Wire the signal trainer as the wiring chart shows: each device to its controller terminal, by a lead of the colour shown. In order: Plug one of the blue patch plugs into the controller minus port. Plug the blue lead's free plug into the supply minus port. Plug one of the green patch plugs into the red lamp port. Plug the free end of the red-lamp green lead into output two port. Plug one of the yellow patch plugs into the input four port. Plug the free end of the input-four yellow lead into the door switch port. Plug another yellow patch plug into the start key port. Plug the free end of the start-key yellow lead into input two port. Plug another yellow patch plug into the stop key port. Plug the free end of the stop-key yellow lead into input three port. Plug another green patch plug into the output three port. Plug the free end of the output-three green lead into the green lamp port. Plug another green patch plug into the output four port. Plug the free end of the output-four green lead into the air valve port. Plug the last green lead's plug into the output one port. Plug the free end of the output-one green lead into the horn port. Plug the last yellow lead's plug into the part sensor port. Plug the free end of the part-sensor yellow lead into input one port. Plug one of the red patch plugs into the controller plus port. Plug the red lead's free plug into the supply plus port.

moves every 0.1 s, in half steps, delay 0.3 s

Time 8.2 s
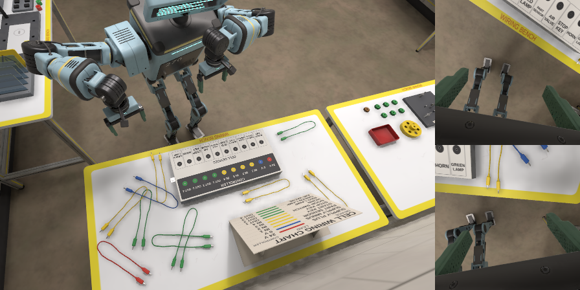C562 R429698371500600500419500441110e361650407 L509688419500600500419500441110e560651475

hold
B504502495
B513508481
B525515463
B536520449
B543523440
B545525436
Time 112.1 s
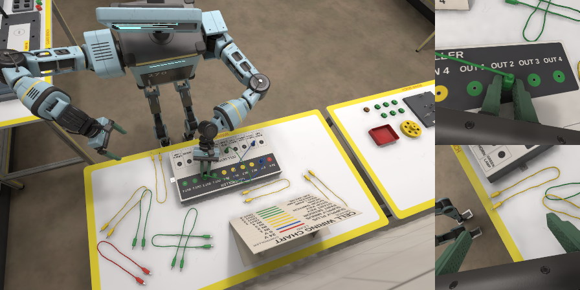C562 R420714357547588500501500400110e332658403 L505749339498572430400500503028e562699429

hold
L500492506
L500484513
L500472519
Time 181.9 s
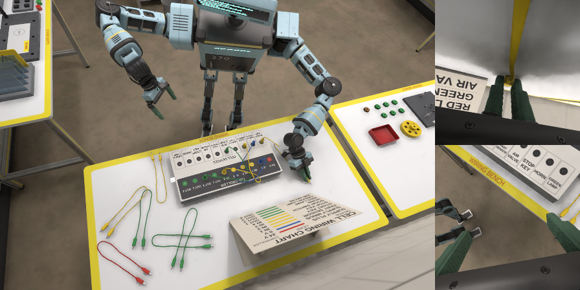C562 R462714406544588483463500407110e397657481 L631762342544558432584500554012e651707439

L499470504
L498456506
L497446510
L496434513503502499500
L489426513504508499500e518462510
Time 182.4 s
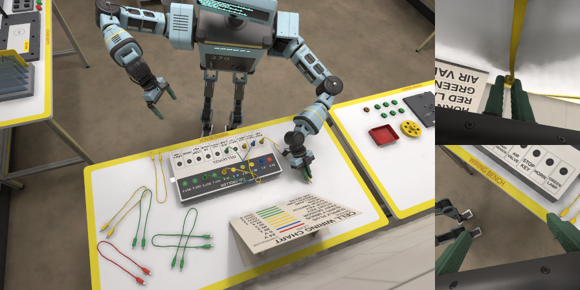C562 R462714406544588483463500407110e397657481 L631758343544558432584500554012e652705439

L482434517509518499500
L475448519515526500500
L472460521517530499500
L471464518515530499500
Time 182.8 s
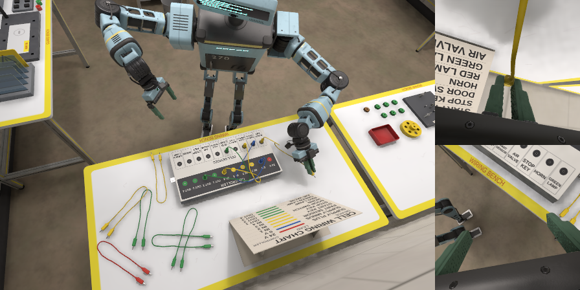C562 R462713406544588483463500407110e397657481 L629743346541560431586499550012e655699441

L471472518515532499500
L472474516517532499500
L473476519516530501500
L473478519515530500500
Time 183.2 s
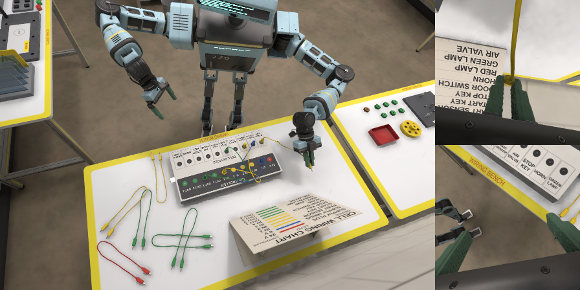C562 R462714406544588483463500407110e397657481 L623734350526567431595493529012e659693445

L473478519515532499500
L473478519517532499500
L473478519517530499500
L473478519515530499500e500478500
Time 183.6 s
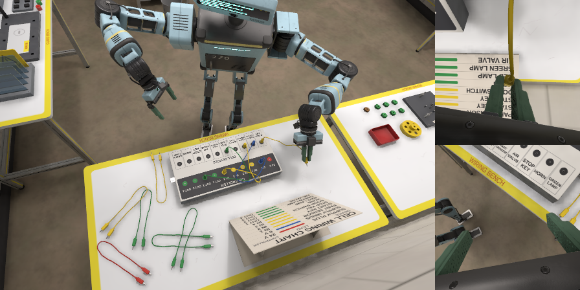C562 R462714406544588483463500407110e397657481 L616729355509576436599490502012e662689448

L473478519515530499500
L474478521517530499500
L474480521517532499500
L475480519515532499500
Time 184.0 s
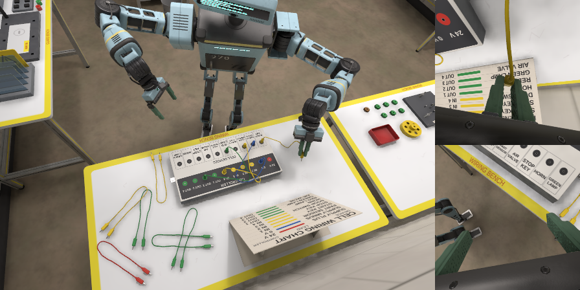C562 R462713406544588483463500407110e397657481 L611724358497583444598490480012e662686448

L473480519514532496500
L472482516514532496500
L472484514512532495500
L472484514512532495500
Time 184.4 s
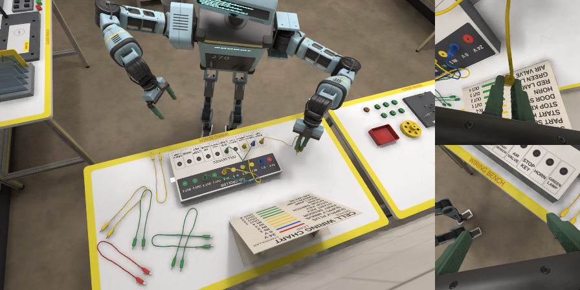C562 R462714406544588483463500407110e397657481 L606720363486589456590492457012e661683447

L472484514511532493500
L473486512511532493500
L474488510509532490500
L472490508507532490500
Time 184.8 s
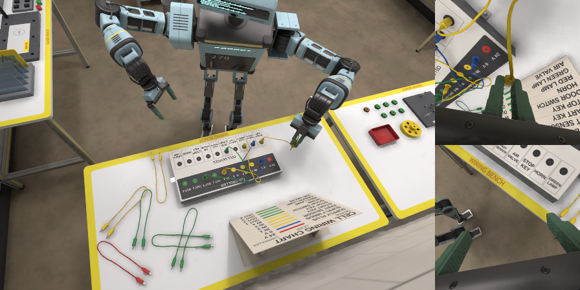C562 R462714406544588483463500407110e397657481 L600716366480593469576494436012e658681443

L470490507507532490500
L473492506507530492500
L484496503504518495500
hold
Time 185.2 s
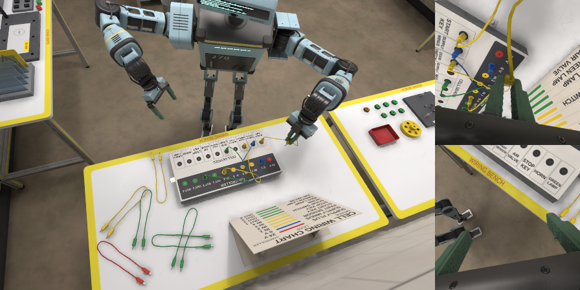C562 R462714406544588483463500407110e397657481 L593714369481596479558494418012e653679438

hold
hold
hold
L487498500502514494500e488488492
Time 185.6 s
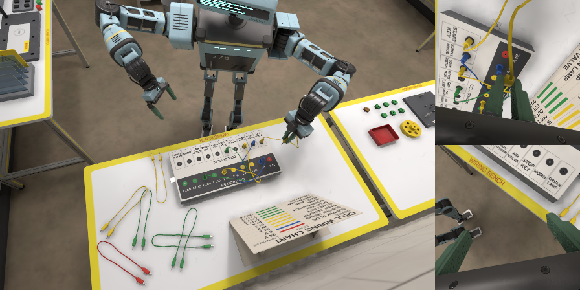C562 R462714406544588483463500407110e397657481 L591713369482597484548494412012e649678435

L476496503503528490500
L470494503502532488500
L470496501502532488500
L473496500502532488500
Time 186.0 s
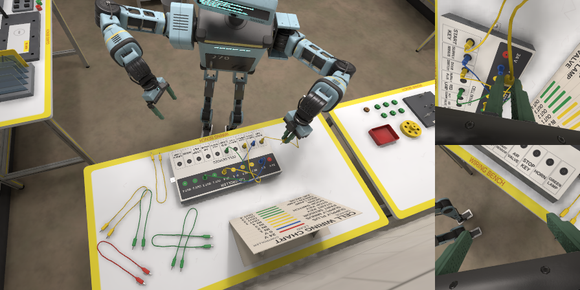C562 R462714406544588483463500407110e397657481 L589713369483598486541494409012e648677434

L473496500502532488500
L472494502504534489500
L472494502504534489500
L473496500502532488500
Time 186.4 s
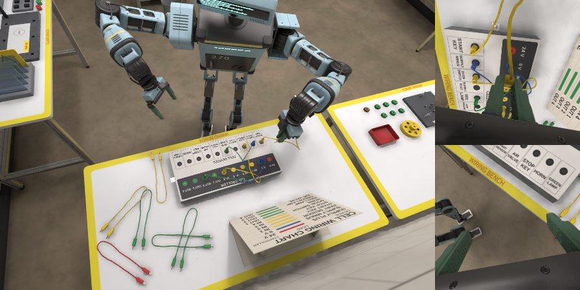C562 R462714406544588483463500407110e397657481 L583712370489599491518493402012e641675430

L473498498501532490500
L473498498501532490500
L474498496502532488500
L472498495501532490500
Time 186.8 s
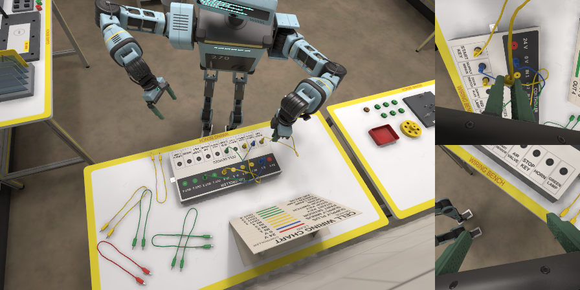C562 R462714406544588483463500407110e397657481 L577711370496600494492494401012e633673426

L471498493499534489500
L473498491499534491500
L474498490499534491500
L473502487499532491500
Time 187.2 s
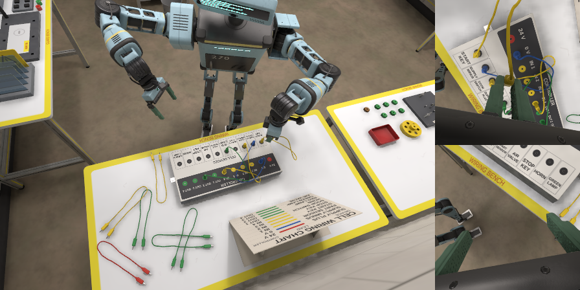C562 R462714406544588483463500407110e397657481 L570710369504600495464497407012e624671422

L471504485498532493500
L473506481497534495500
L474506477496534494500
L476506478495534496500
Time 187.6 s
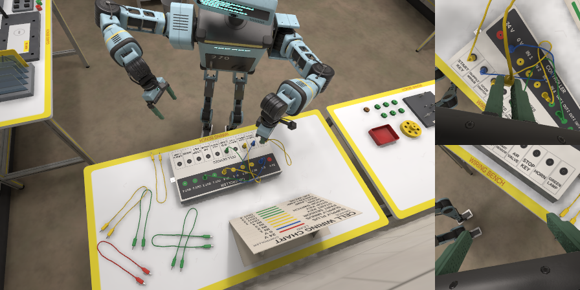C562 R462714406544588483463500407110e397657481 L564710366509599493442499419012e616670420

L474506477495534496500
L474508475495534496500
L474508475497534497500
L476506476497532497500
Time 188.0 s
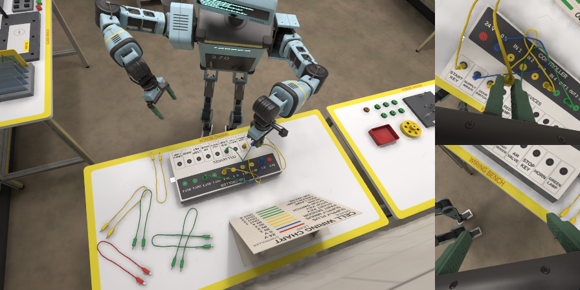C562 R462714406544588483463500407110e397657481 L558712361509599487422499437012e610671419

L479506481497528497500
L482504484496522499500
L485504487496518499500
L488502490498514499500
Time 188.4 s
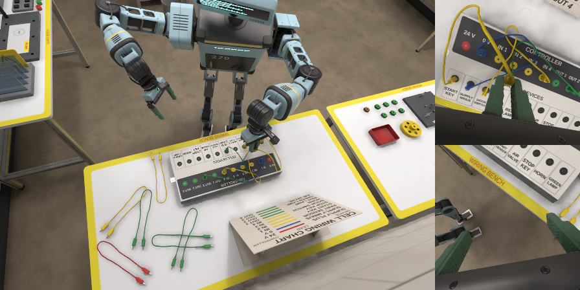C562 R462714406544588483463500407110e397657481 L553713356508598484411500455012e605671418

L492502493498510499500
hold
L501500498501502498500
L500500500
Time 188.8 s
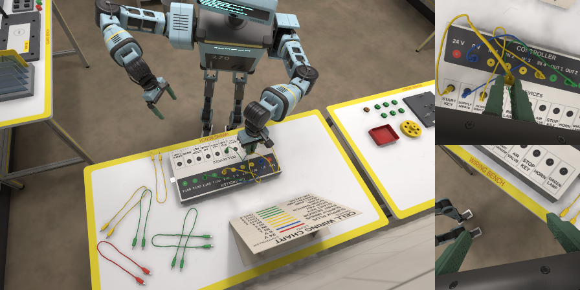C562 R462714406544588483463500407110e397657481 L550714354507598481406500467012e602672418

L498500499500500500500
L500502500
L502506501494500498500
L504510501490500497500
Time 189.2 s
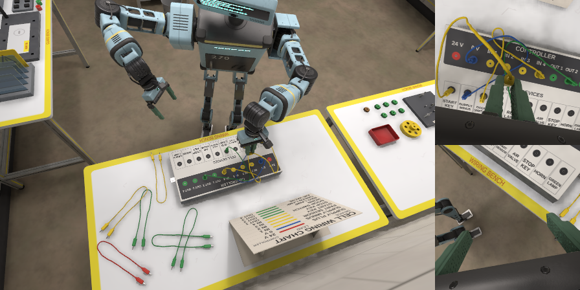C562 R462714406544588483463500407110e397657481 L550714354507598481405501468012e601672418

L506516502487500496500
L508520502483500495500
L510526503479500493500
L512528502475500492500
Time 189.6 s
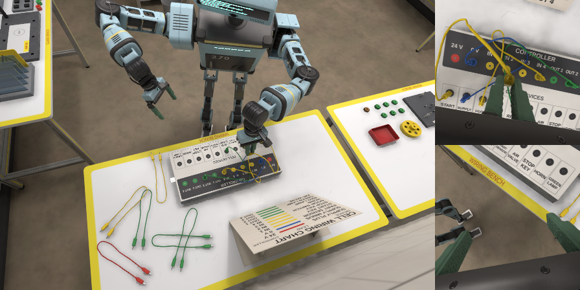C562 R462714406544588483463500407110e397657481 L551716354509597476405500468012e603672418

L512528502473500491500
L510528503475500492500
L510532503477500493500e518504504
Re500504500 L508534502480502491500
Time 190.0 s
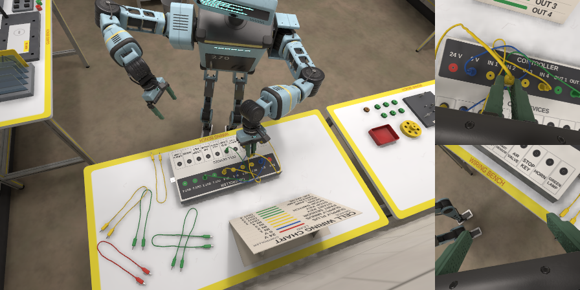C562 R462714406544588483463500407110e397657481 L553721354514590460405500468012e609674418

L506536502487500496500e506512500
Re500508500 L504542501
L501524498498500499500
L501526503
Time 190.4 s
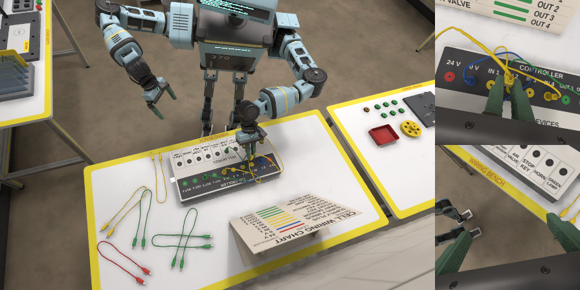C562 R462714406544588483463500407110e397657481 L555729355518582446405501469012e614676419

L498502499
hold
hold
hold
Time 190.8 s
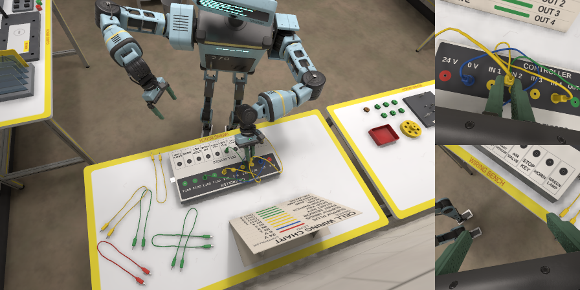C562 R462713406544588483463500407110e397658481 L555734355519581444405500468012e614679418

hold
hold
hold
hold
